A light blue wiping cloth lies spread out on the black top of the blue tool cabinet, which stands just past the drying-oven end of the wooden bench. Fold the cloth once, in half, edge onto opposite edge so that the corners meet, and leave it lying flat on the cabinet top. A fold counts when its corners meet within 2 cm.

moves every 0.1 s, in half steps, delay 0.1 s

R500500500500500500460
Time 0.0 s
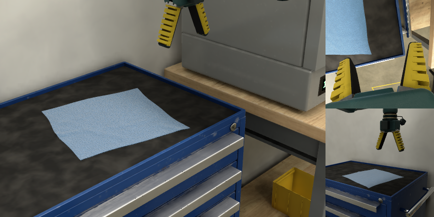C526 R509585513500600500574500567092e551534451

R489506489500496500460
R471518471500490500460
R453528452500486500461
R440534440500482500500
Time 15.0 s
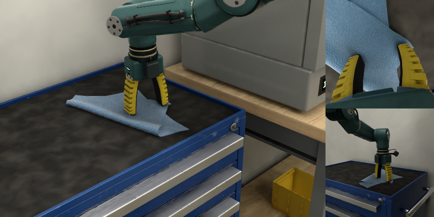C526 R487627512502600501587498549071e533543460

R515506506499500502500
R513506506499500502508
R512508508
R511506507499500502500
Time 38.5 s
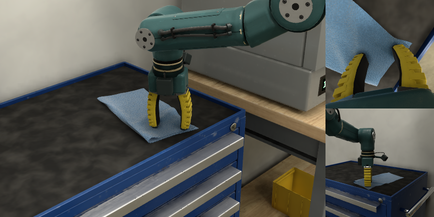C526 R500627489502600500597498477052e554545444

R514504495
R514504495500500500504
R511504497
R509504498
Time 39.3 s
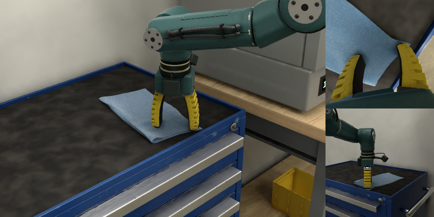C526 R503627489500600500597500477064e557545442

hold
R502506499499500502500
hold
R505508497
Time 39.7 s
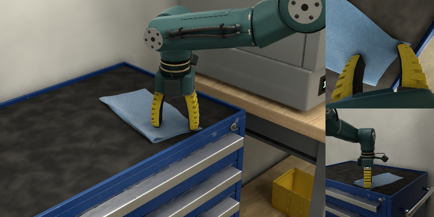C526 R503627489499600500597501477064e557545442

hold
hold
hold
R503484497500500500500
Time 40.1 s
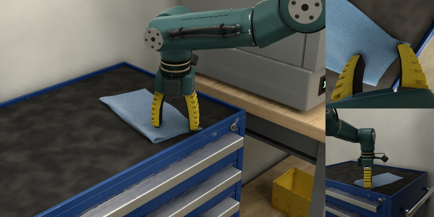C526 R503627489499600500597501477064e557545442

R501458498501500498504
R492430500
R485412500500500500520
R478406498
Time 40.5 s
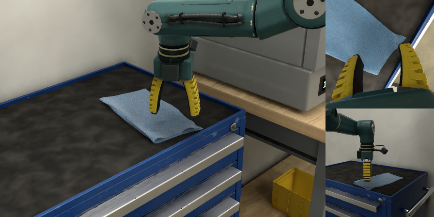C526 R502615488500600501597500477073e559543441

R471410498498500499514
R469424498
R473442499
R484468500
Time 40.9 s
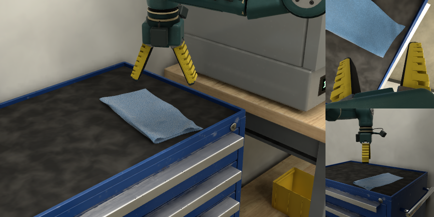C526 R496597488500600500597500477092e557539442

R496490499
hold
hold
hold
hold
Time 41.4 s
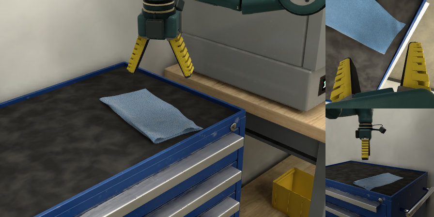C526 R495595488500600500597500477092e555538443

hold
hold
hold
hold
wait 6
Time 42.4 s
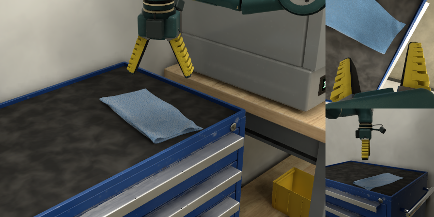C526 R495595488500600500597500477092e555538443

done
